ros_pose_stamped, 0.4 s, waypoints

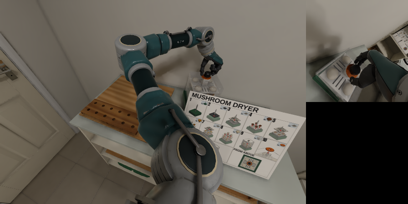R 20 -733 257, 1 1 -100, -84 -54 -2, 45, tips 16 17 124, 24 77 126, 6 77 126, -9 40 60, -21 39 54. Base. Head -68 45. Camera 83 -81 613, 26 -65 -71, -93 -37 0
pose: {position: {x: 0.0197, y: -0.7333, z: 0.2570}, orientation: {x: -0.876, y: 0.482, z: -0.001, w: 0.009}}
gripper: {position: 0.0449}
thumb: {thumb_x: 0.0156, thumb_y: 0.0172, thumb_z: 0.1244}
index: {index_x: 0.0242, index_y: 0.0772, index_z: 0.1258}
middle: {middle_x: 0.0065, middle_y: 0.0771, middle_z: 0.1256}
ring: {ring_x: -0.0095, ring_y: 0.0397, ring_z: 0.0605}
little: {little_x: -0.0214, little_y: 0.0394, little_z: 0.0544}
base: {forward: 0.0000, left: 0.0000, turn_left: 0.000}
head: {pan: -1.186, tilt: 0.785}

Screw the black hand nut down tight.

pose: {position: {x: 0.0184, y: -0.7337, z: 0.2561}, orientation: {x: -0.987, y: 0.158, z: 0.001, w: 0.002}}
gripper: {position: 0.0456}
thumb: {thumb_x: 0.0152, thumb_y: 0.0165, thumb_z: 0.1244}
index: {index_x: 0.0242, index_y: 0.0776, index_z: 0.1258}
middle: {middle_x: 0.0065, middle_y: 0.0773, middle_z: 0.1255}
ring: {ring_x: -0.0095, ring_y: 0.0399, ring_z: 0.0643}
little: {little_x: -0.0212, little_y: 0.0388, little_z: 0.0590}
